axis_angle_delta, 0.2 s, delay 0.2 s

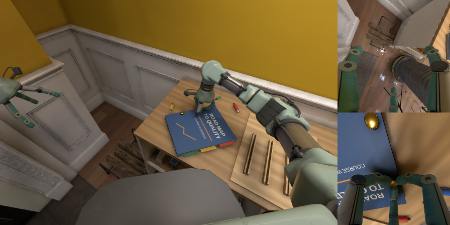R 582 -258 25, 0 0 -100, 77 -63 0, 13, tips 0 -15 131, 13 6 131, -12 7 131. L 577 448 166, 11 -41 -91, 29 -86 42, 142, tips 0 82 147, 71 -41 147, -71 -41 147. Base. Head -9 49. Camera 104 -10 588, 65 -10 -75, -15 -99 0

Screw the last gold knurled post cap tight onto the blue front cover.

right position: 0.0 0.0 0.1; rotation: -0.01 -0.01 -1.00 45.6; gripper: 0.0; thumb: 0.0 0.6 -0.4; index: -0.9 -0.3 -0.5; middle: 0.8 -0.5 -0.6
left rotation: 1.00 -0.01 0.03 0.1; thumb: 0.0 0.0 0.0; index: 0.0 0.0 0.0; middle: 0.0 0.0 0.0
base: 0.0 0.0 0.0
